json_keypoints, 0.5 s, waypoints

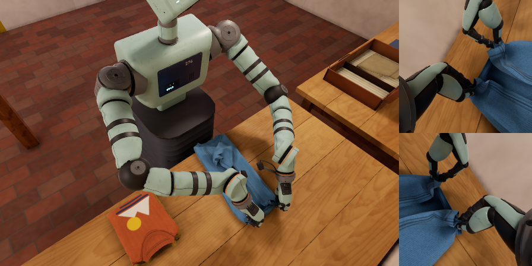R 600 -60 823, 1 0 -100, 97 24 1, 0, tips 12 28 105, 18 39 104, 3 40 106. L 615 53 822, 0 -1 -100, -87 50 0, 1, tips 13 -28 104, 18 -41 105, 4 -42 106. Base. Camera 744 -400 1713, -49 38 -78, 61 79 0
{"right": {"points": [598.8, -60.2, 943.0, 589.9, -62.8, 822.9, 609.3, -58.0, 823.0], "thumb": [11.5, 27.8, 105.2], "index": [17.6, 38.5, 104.3], "middle": [3.2, 40.3, 106.1]}, "left": {"points": [615.4, 53.2, 942.2, 606.2, 57.7, 822.2, 624.1, 47.5, 822.2], "thumb": [12.6, -28.3, 104.1], "index": [18.0, -41.1, 105.1], "middle": [3.9, -41.9, 105.9]}, "base": [0.0, 0.0, 0.000]}

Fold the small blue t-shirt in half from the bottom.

{"right": {"points": [599.2, -60.0, 942.3, 589.9, -62.8, 822.3, 609.6, -57.8, 822.4], "thumb": [16.5, 63.8, 87.2], "index": [14.6, 18.0, 92.5], "middle": [4.6, 27.9, 98.7]}, "left": {"points": [615.4, 53.4, 941.6, 606.5, 57.7, 821.5, 623.9, 47.8, 821.6], "thumb": [16.3, -59.8, 88.4], "index": [14.8, -19.8, 93.1], "middle": [4.2, -30.1, 98.5]}, "base": [0.0, 0.0, 0.001]}
